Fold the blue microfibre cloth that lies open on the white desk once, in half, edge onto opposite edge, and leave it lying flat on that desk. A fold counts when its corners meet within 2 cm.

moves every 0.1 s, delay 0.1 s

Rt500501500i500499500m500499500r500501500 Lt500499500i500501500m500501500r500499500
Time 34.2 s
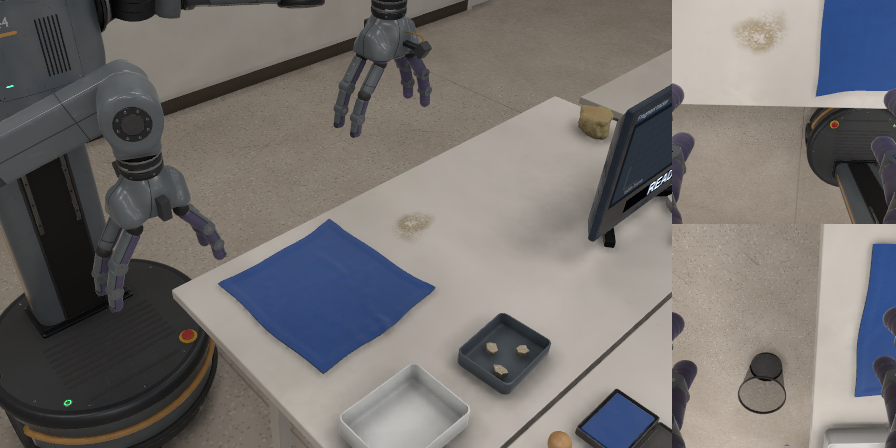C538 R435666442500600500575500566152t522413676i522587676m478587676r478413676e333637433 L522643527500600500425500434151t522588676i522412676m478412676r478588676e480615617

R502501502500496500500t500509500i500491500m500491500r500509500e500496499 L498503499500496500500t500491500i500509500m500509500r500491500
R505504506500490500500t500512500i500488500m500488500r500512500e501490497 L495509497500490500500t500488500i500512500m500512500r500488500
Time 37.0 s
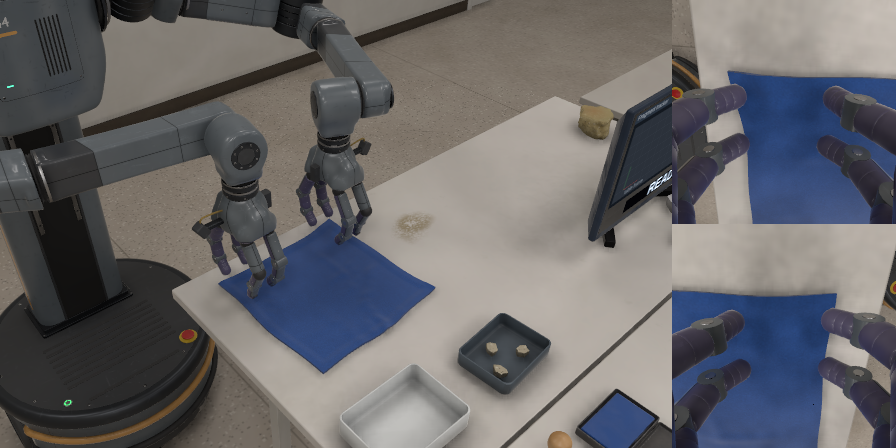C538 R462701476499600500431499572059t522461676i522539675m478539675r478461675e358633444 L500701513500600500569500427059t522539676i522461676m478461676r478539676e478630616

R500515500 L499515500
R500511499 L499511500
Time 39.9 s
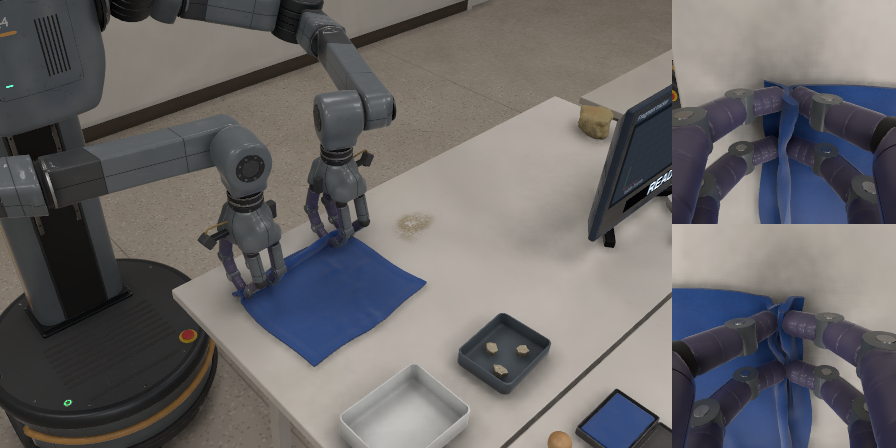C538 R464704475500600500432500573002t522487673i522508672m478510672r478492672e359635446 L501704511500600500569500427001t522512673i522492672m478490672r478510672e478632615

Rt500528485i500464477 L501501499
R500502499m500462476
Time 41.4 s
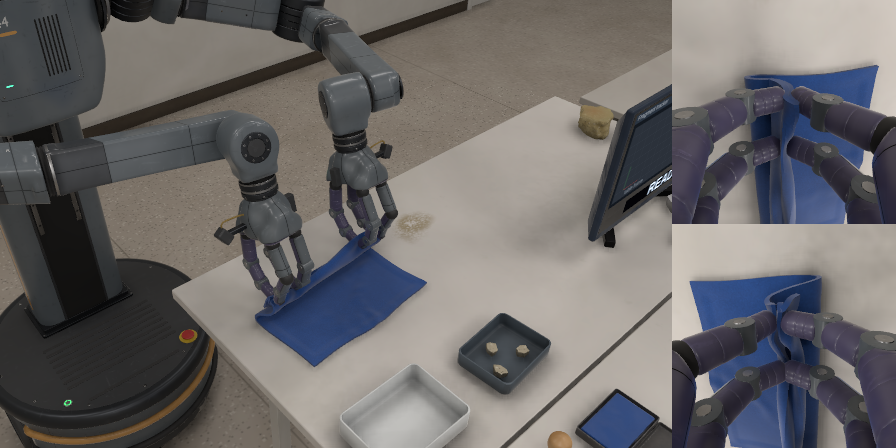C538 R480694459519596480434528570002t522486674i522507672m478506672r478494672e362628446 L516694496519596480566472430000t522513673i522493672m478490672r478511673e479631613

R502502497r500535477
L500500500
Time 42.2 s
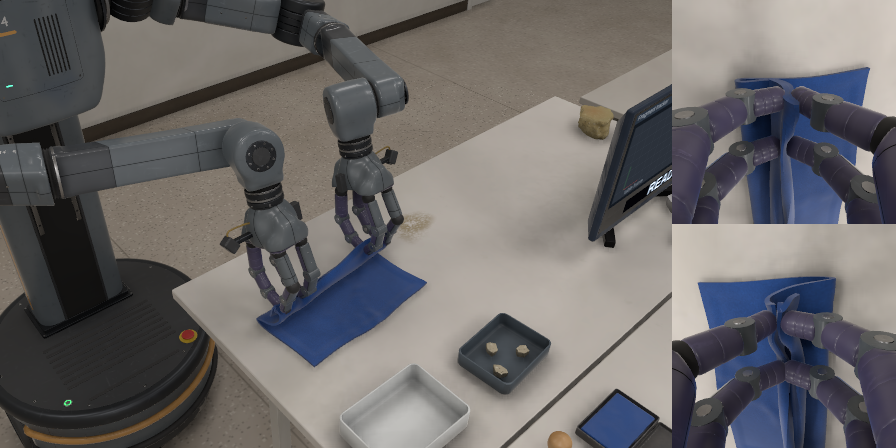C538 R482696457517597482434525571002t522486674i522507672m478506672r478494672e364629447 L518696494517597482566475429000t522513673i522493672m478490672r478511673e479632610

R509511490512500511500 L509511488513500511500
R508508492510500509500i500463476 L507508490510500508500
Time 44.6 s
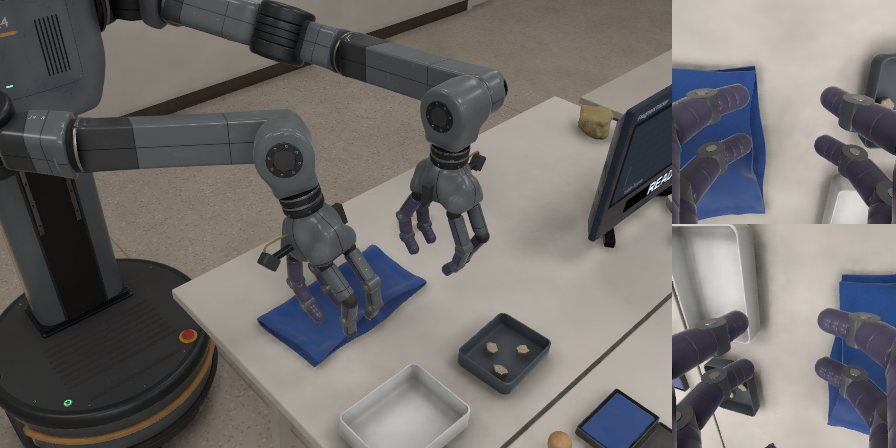C538 R503675430530594482437534570058t522461676i522538676m478538676r478462676e376618457 L545678469501600499569498427060t522540676i522461676m478461676r478539676e475618551

R499496500i500515500 Lm500486500
hold
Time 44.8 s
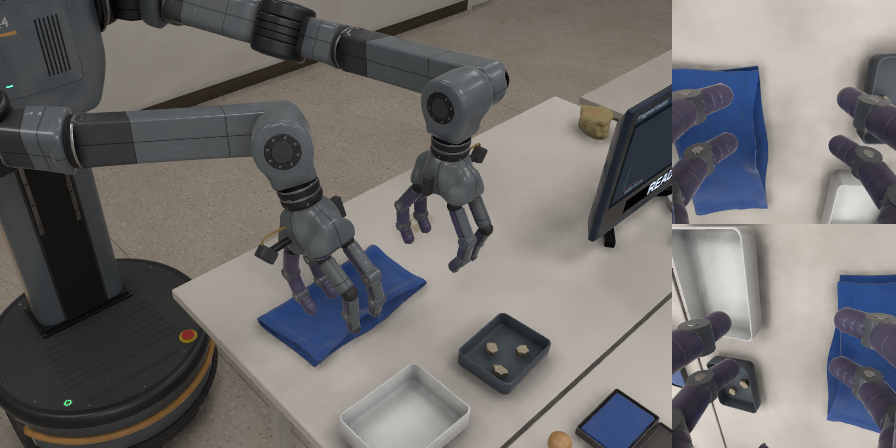C538 R503673430529594482436533570086t522447676i522552676m478552676r478448676e376617457 L544676470501600499568498427086t522553676i522448676m478448676r478552676e476616552

L500500500
hold
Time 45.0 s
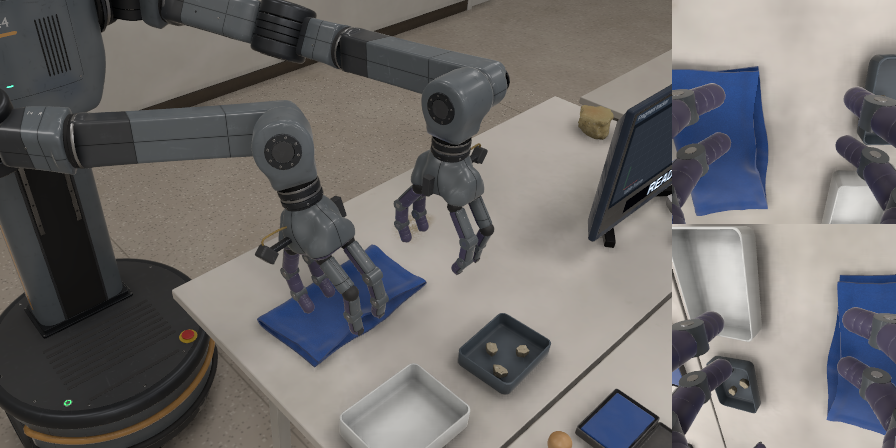C538 R503673430529594482436533570092t522444676i522555676m478556676r478444676e376617457 L545676470501600499568499427092t522556676i522444676m478444676r478555676e476616552

hold
hold
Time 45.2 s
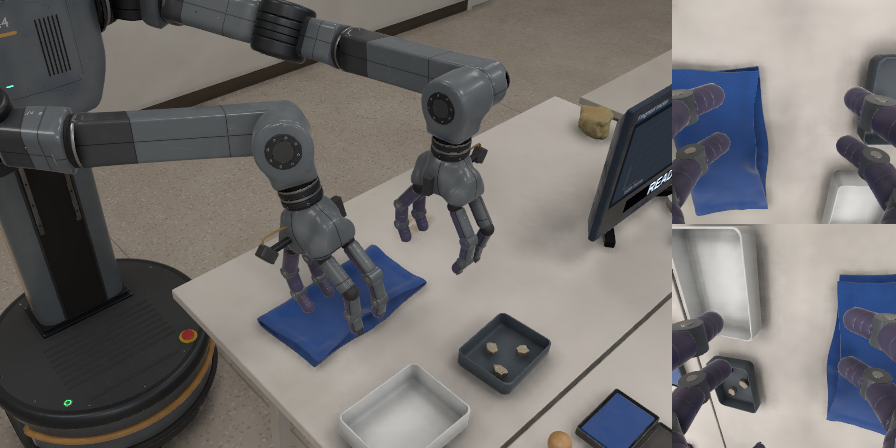C538 R503673430529594482436533570093t522444676i522556676m478556676r478444676e376617457 L545676470501600499568499427093t522556676i522444676m478444676r478556676e476616552

hold
hold
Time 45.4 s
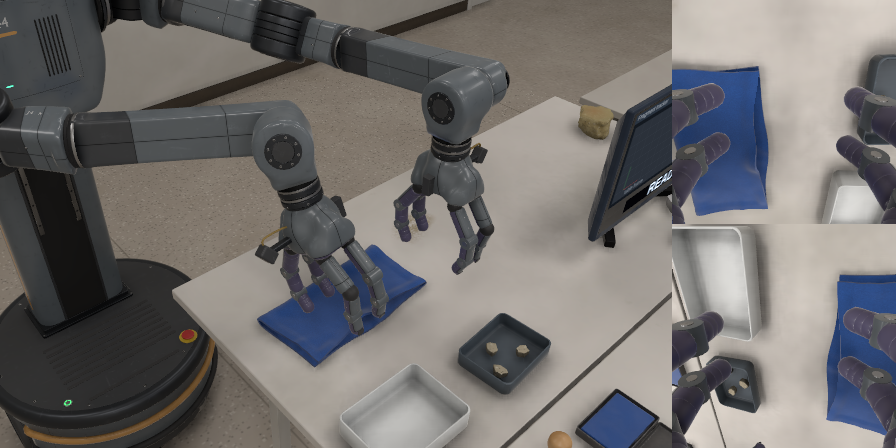C538 R503673430529594482436533570093t522444676i522556676m478556676r478444676e376617457 L545676470501600499568499427093t522556676i522444676m478444676r478556676e476616552

hold
hold
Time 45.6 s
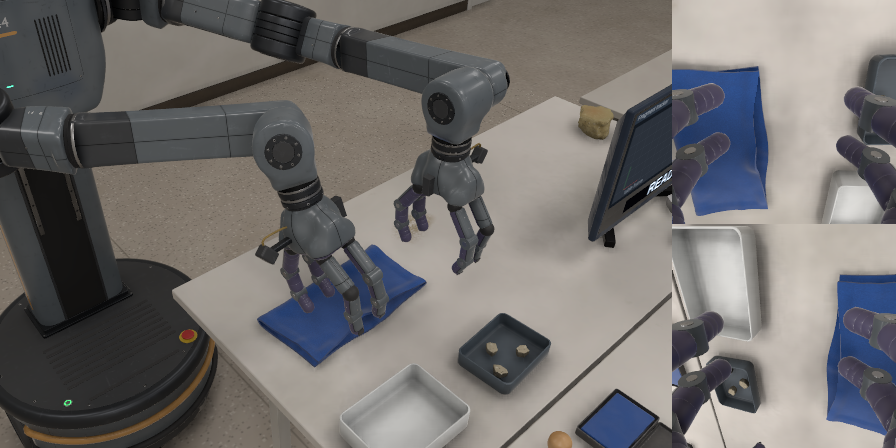C538 R503673430529594482436533570093t522444676i522556676m478556676r478444676e376617457 L545676470501600499568499427093t522556676i522444676m478444676r478556676e476616551

done
